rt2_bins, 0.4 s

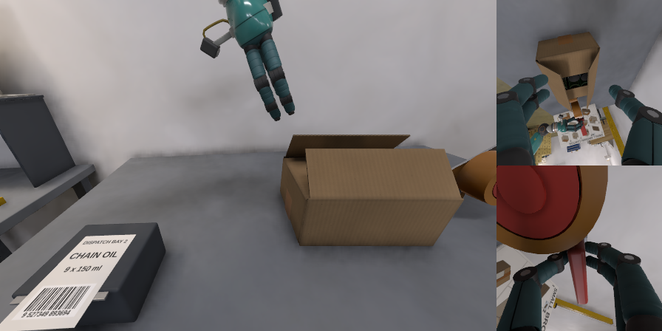R 528 -572 958, 100 -5 2, 1 59 80, 16, tips 0 -19 145, 12 14 146, -12 14 146. L 530 -57 1047, 16 -45 -88, 97 -10 23, 86, tips 0 52 146, 12 -51 147, -12 -51 146. Base. Head 0 26. Camera 200 0 1072, 90 0 -44, 0 -100 0

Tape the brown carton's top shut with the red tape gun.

0 128 128 128 128 128 128 252 128 128 128 128 128 128 128 128 128 125 70 100 120 181 142 80 128 128 128 128 128 128 128 128 128 128 128 128 128 128
